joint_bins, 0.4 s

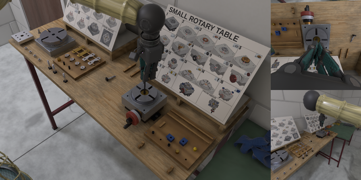R joints 106 -18 -77 95 -105 81 128, 723 -544 1041, 0 0 -100, 39 92 0, 4. Torso joints 654. Base. Camera 181 -946 1650, 53 45 -71, 65 -76 0

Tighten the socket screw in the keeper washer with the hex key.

125 128 125 127 129 130 167 0 128 128 128 128
